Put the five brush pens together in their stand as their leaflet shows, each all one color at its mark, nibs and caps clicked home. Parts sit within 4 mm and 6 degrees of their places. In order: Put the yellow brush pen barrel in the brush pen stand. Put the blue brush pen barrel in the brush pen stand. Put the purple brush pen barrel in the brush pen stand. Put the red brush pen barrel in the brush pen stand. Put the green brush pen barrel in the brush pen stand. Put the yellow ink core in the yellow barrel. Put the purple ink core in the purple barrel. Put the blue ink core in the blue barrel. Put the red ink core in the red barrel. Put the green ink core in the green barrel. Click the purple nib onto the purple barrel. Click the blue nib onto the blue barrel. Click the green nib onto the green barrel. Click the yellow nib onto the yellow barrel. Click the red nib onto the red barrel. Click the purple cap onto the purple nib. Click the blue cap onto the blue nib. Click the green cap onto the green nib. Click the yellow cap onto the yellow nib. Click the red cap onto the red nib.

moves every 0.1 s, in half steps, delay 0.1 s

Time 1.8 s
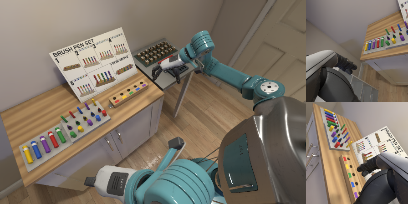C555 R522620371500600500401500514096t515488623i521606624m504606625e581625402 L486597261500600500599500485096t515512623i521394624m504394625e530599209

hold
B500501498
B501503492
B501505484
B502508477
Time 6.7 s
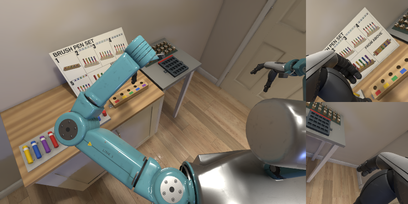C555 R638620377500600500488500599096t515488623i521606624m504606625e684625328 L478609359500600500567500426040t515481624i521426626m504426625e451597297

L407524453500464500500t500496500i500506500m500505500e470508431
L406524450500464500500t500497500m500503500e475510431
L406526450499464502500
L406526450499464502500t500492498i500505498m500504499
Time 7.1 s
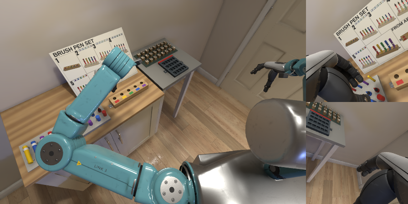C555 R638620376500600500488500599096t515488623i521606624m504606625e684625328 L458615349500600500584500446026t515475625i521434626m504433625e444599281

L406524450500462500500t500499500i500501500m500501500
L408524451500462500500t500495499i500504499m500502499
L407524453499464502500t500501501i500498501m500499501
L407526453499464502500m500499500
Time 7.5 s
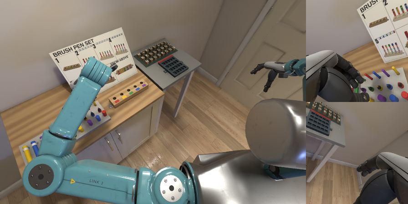C555 R638620376500600500488500599096t515488623i521606624m504606625e684625328 L440619339500600500595500468020t515471624i521436625m504436625e441601268

L406526450500464500500
L406524450500464500500t500501500i500499500
L406524450499464502500
L407526453499464502500
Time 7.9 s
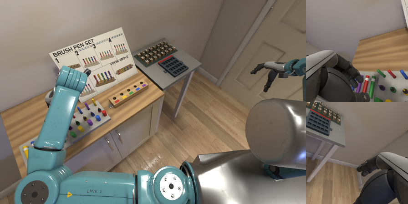C555 R638620376500600500488500599096t515488623i521606624m504606625e684625328 L417625328501600500600499497022t515472625i521435626m504435625e441603259

L407526453500464500500
L408524451500464500500
L406524450501462503500
L406524452501464503500
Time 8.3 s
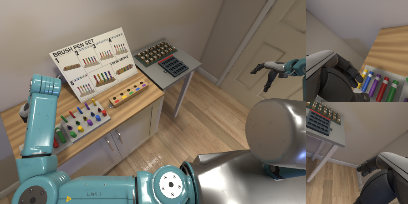C555 R638620377500600500488500599096t515488623i521606624m504606625e684625328 L398631317501600500597499524022t515472624i521434625m504435625e441603255

L407524453499464502500
L407524453499464502500
L408524456501464503500
L419522460501468503500
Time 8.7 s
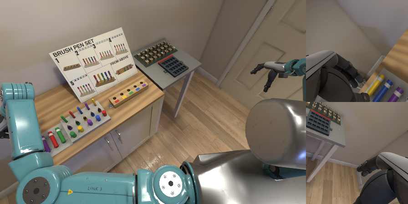C555 R638620377500600500488500599096t515488623i521606624m504606625e684625328 L380635308501600500588499547022t515472624i521434625m504435625e441604259

L430520465499474502500e504496559
L440516471499478502500e510490568
L465506485501486503500
hold
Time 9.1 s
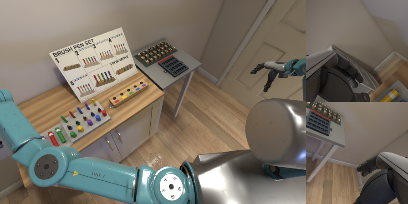C555 R638620377500600500488500599096t515488623i521606624m504606625e684625328 L363640299501600500576499565022t515472624i521434625m504435625e442603272

hold
hold
hold
hold
R500506500 L500506500
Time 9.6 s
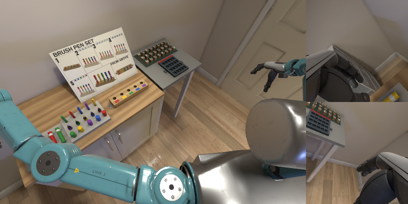C555 R638620377500600500488500599096t515488623i521606624m504606625e684625328 L363640299500600500575500566022t515472624i521434625m504435625e442603274

R499518502e501518503 L501518503e498524503
R501534503e502532508 L501534503498500499500e497546505
R500550504498500499500e507544508 L500548504e496560503
R501556503e510546503 L499554502e495562497
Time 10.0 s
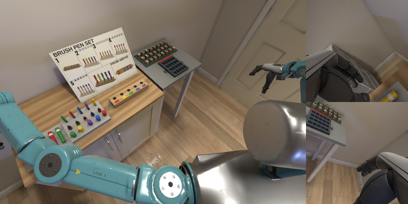C555 R638624377500600500489500599096t515488623i521606624m504606625e684629329 L363644299500600500575500566022t515472624i521434625m504435625e442608275

R500552500e510544503 L499552497e496558495
R500546500e509540505 L499546497e496552495
R500540500e507538508 L500540500e496548495
R500540500e508538507 L502542501e496546495
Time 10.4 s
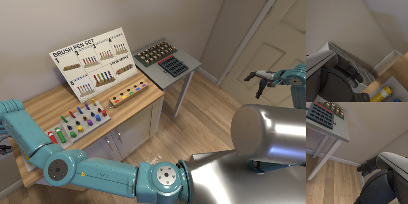C555 R638636377500600500489500599096t515488623i521606624m504606625e686638329 L363655299500600499575500566022t515472624i521434625m504435625e441620274

R501538498e508534507 L500538500e496542495
R499536497e510534508 L500536500e496542495
R499530497e507532513 L501530498e496542495
R501518498e502522513 L501518498e497532496
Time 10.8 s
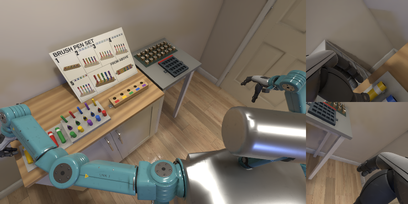C555 R638644377500600500488500599096t515488623i521606624m504606625e688646331 L363664299500600499575500566022t515472624i521434625m504435625e440629273

R501502498502500501500 L499506497502500501500e499518497
Le499504497
L499500497500500500500
hold
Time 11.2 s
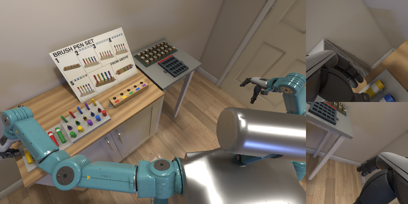C555 R638645376500600501488499599096t515488623i521606624m504606625e689649333 L363666299500600500575500566022t515472624i521434625m504435625e440634273

hold
R500502500 L492516502
L484530505
L488524505498500499500
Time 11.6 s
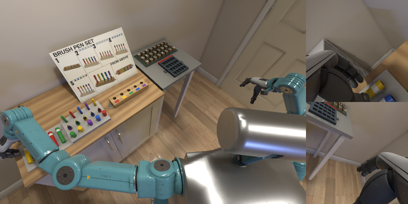C555 R638646377500600501488499599096t515488623i521606624m504606625e689649333 L363666299500600500575500566022t515472624i521434625m504435625e440634274

L496508503
L500500500
hold
L498502499
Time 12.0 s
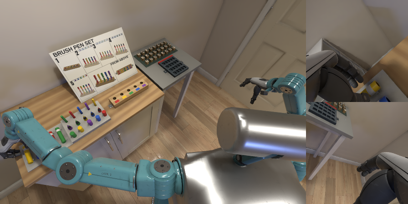C555 R638646377500600500488499599096t515488623i521606624m504606625e689649332 L361670299500600499575500566022t515472624i521434625m504435625e440636277

L499510497502500501500
L499518497
L499526497
L500528500t500497500i500503500m500502500
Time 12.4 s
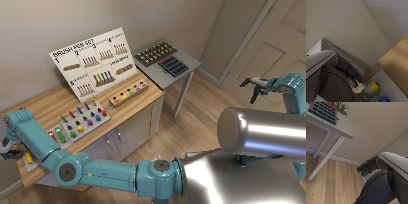C555 R638646377500600501488499599096t515488623i521606624m504606625e689649332 L361672299500600500575500566022t515472624i521434625m504435625e440636275

L502520501t500495500i500505500m500504500
L502510501t500495500i500505500m500504500
L500504500t500495500i500506500m500505500
Lt500501500i500501500m500502500
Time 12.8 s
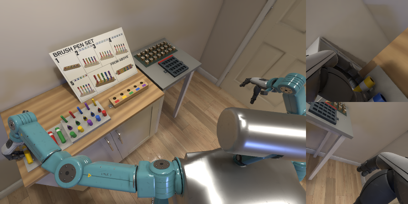C555 R638646377500600500488500599096t515488623i521606624m504606625e689649332 L361676299500600500575500566017t515469625i521438626m504437625e440637274

L500502500t500493498i500504498
Lt501487496i500507497m500502499
Lt502482494i499510496m500504498
hold
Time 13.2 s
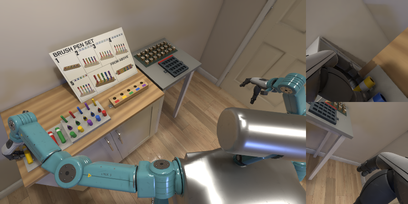C555 R638646377500600500488499599096t515488623i521606624m504606625e689649332 L361676299500600500575500566014t515468624i521440625m504439625e440637274

Li499510497m500505498
Lt501485495
Li500511497e502514505
hold
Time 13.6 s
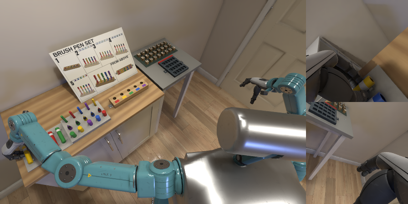C555 R638646377500600500488500599096t515488623i521606624m504606625e689649332 L361676299500600500575500566013t515467624i521439625m504439625e440637274

L500502500e503522511
Le506526515
Le505524516
Le505522519
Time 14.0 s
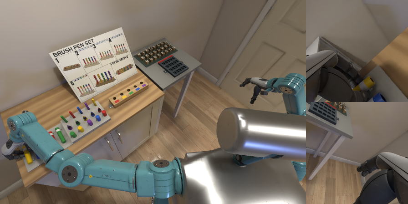C555 R638646377500600500488500599096t515488623i521606624m504606625e689649333 L361676299500600500575500566013t515467624i521440626m504439625e441641276

Le506522522
Le508522523
Le507518524
Le509518525
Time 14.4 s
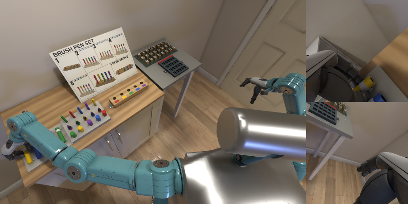C555 R638646377500600500488499599096t515488623i521606624m504606625e689649333 L361676299500600500575500566013t515467624i521440626m504439625e442646280

Le509516528
Le511514529
Le510510531
Le510508531
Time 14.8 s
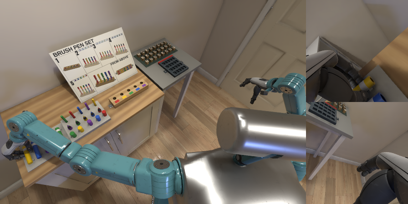C555 R638646377500600500488500599096t515488623i521606624m504606625e689649333 L361676299500600500575500566013t515467624i521440626m504439625e444649286

Le510504531
Le510502531
Le510498531
Le512496532
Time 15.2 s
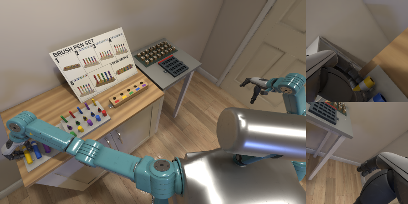C555 R638646377500600501488499599096t515488623i521606624m504606625e689649333 L361676299500600501575500566013t515467624i521440626m504439625e446650293

L500496500e509492528
L500484500e504486518
L503468502502500501500e502486513
L515448506504500505500e507498516
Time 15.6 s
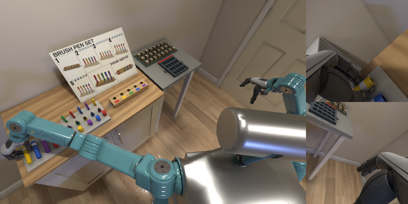C555 R638646377500600500488500599096t515488623i521606624m504606625e689649333 L361675299500600500575500566013t515467624i521440626m504439625e448648298

L531438515510502508500e516514525
L553438525517502514500
L569444532524502518500
L580448538528502520500
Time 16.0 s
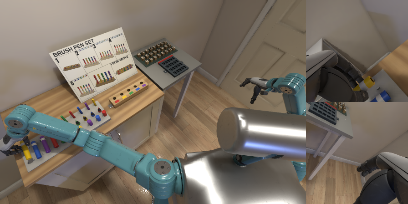C555 R638646377500600500488499599096t515488623i521606624m504606625e689649333 L367663302493599508576500565013t515467624i521440626m504439625e451651303

L585454541528502520500
L590466548529502521500e551548535
L591478555529504521500
L590486560529504521500
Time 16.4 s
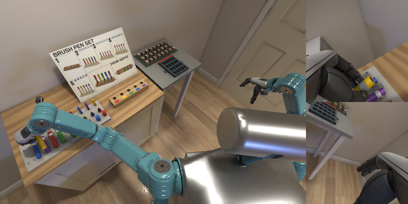C555 R638646377500600500488500599096t515488623i521606624m504606625e689649333 L384653312478593529577499564013t515467624i521440626m504439625e462662312

L589490561529504521500
L589492561530502519500
L590494560529502518500
L592492561529504521500e590546516
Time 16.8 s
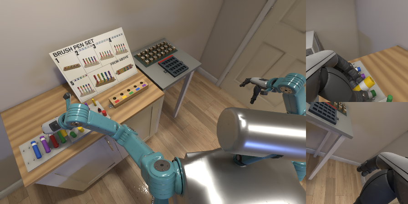C555 R638646377500600500488500599096t515488623i521606624m504606625e689649333 L403650325464580549579498561013t515467624i521440626m504439625e478672320

L591494562529504521500e593548506
L588494563529504521500e598546497
L588494563529502521500e586552477
L588494563529502521500e558562450
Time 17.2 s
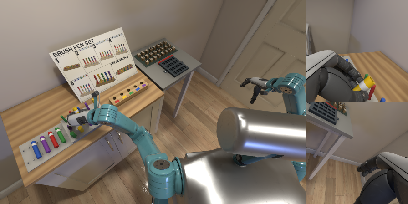C555 R638646377500600500488500599096t515488623i521606624m504606625e689649333 L419648337456564563580498559013t515467624i521440626m504439625e498682322

L586496564529504523500e530564430
L583502569530504524500e511558423
L577508575531504522500e495546426
L571512581529504521500e478532437
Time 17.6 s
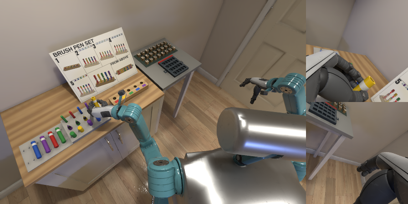C555 R638646377500600500488500599096t515488623i521606624m504606625e689649333 L440645352447537576582499558013t515467624i521440626m504439625e507695309

L568516584529504521500e463518452
L567520585529504521500e454506467
L562524585527506522500e451494489
L548528577517504514500e467488509
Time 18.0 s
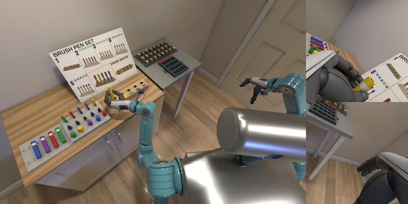C555 R638646377500600500488500599096t515488623i521606624m504606625e689649333 L453647368445514582583499556013t515467624i521440626m504439625e500699299

L533528564e495488522
L516516537e505492516
hold
L500500500
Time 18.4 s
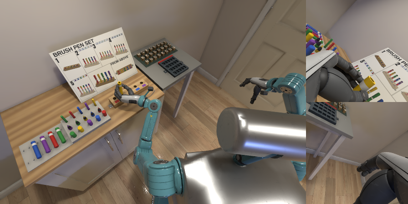C555 R638646377500600500488499599096t515488623i521606624m504606625e689649333 L463652383445501584584500555013t515467624i521440626m504439625e498697302

hold
hold
L499504502502500501500
L496510503504500500500
L496512503504500500500
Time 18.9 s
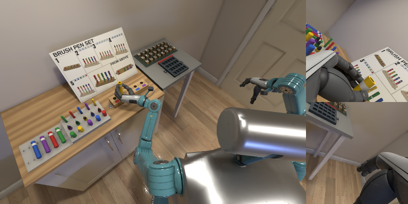C555 R638646377500600500488499599096t515488623i521606624m504606625e689649333 L463652383446501584584500554013t515467624i521440626m504439625e498697302

L497512501t502485496i499511496m501506497
L500512500
L500512500
L500512500
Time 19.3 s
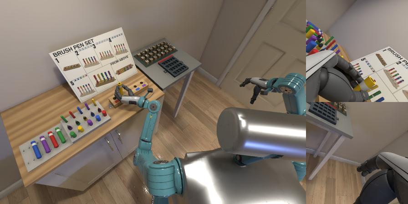C555 R638646377500600500488500599096t515488623i521606624m504606625e689649333 L462655384446499584584499554013t515468625i521440625m505440625e497698300

L500512500
L500512500
L500512500
L500512500
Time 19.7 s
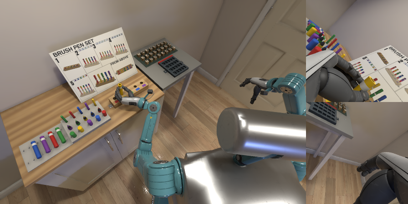C555 R638646377500600500488500599096t515488623i521606624m504606625e689649333 L462657384446499584584499554013t515468625i521441625m505440624e498698299

L500512500t502484495m500504499
L500512500
L500512500
L500510500
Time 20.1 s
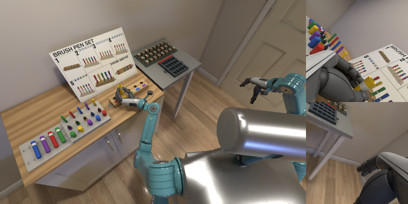C555 R638646377500600500488500599096t515488623i521606624m504606625e689649333 L462660384446499584584499554013t515468625i521440625m505440625e498699298

L500510500
L500510500
hold
hold
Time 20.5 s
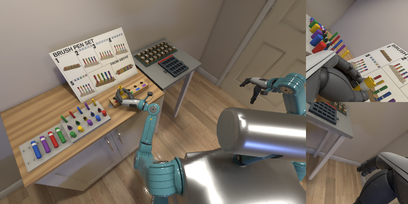C555 R638646377500600500488500599096t515488623i521606624m504606625e689649333 L462662384446499584584499554013t515468625i521440625m505440625e498700297

Lt502486495i500509497
Lt501493498i500504499m500502499
L500502500t500501500i499500500m500499500
Lt500501500i500499500
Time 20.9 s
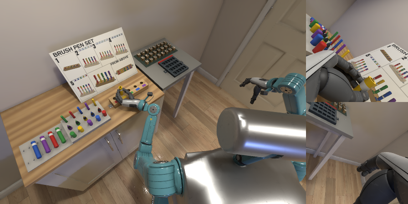C555 R638646377500600500488500599096t515488623i521606624m504606625e689649333 L462662384446499584584499554014t515468625i521440626m505439625e498700297

Lt500501500i500498500m500498500
Lt500502500i500498500m500498500
Lt500503500i500496500m500496500
Lt500503500m500498500
hold
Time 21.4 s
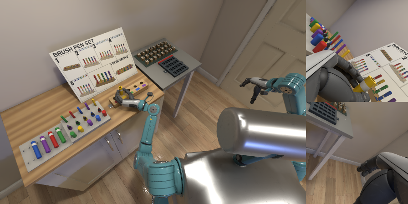C555 R638646377500600500488500599096t515488623i521606624m504606625e689649333 L462663384446499584584499554020t515471625i521437626m505436625e498700297

Lt500500499
Lt500499500m499500500
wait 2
L500498500m500499500
hold
L511494481
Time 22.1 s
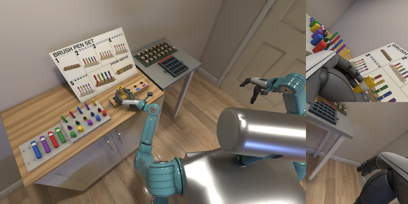C555 R638646377500600500488500599096t515488623i521606624m504606625e689649333 L462662384446499584584499554022t515472625i521435626m504435625e498700297

L526490453e502512471
L510482432492500493500e496512466
L475476426481498485500e487506474
L449472423474496481500e479498488
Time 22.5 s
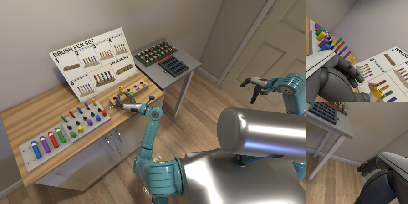C555 R638646377500600500488500599096t515488623i521606624m504606625e689649333 L465660375446502584584499554022t515472625i521435626m504434625e498701292

L439472425471496479500e475492500
L433476428469498478500e489492515
L428480432469498478500e501490528
L422488438471496479500e498486540
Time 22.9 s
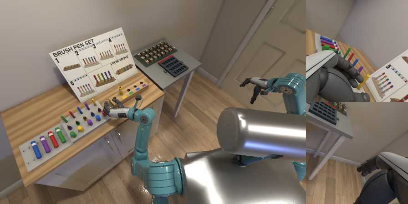C555 R638646377500600500488499599096t515488623i521606624m504606625e689649333 L451655357447531579583497556022t515472625i521435626m504434625e494701291

L416492442471496479500e483476543
L412496444469496478500e480470553
L411496446469496478500e483460564
L413498447469496478500e483454568
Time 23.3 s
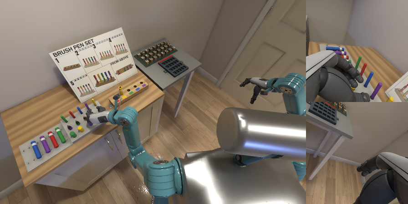C555 R638646377500600501488499599096t515488623i521606624m504606625e689649333 L435655346452552570581497558022t515472625i521435626m504434625e492696300

L413498447471496479500e475444566
L412498449471496479500e467438559
L410498448469496478500e459430553
L410498448469496478500e456424546
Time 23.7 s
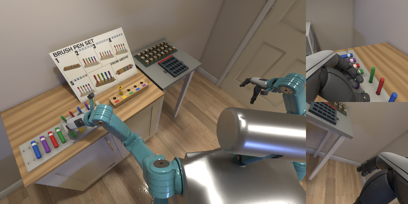C555 R638646377500600501488499599096t515488623i521606624m504606625e689649333 L415655333463576554580496560022t515472625i521435626m504434625e487685314

L410498448468496480500e453422538
L410498448468496480500e452420528
L410498448468496480500e447420514
L409504449468496480500e436434487
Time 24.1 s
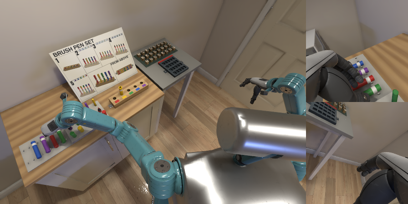C555 R638646377500600500488499599096t515488623i521606624m504606625e689649333 L398656322475589538578496562022t515472625i521435626m504434625e476668322

L410514452468496480500
L410526456470496481500
L411534459469496482500
L424544464472498484500
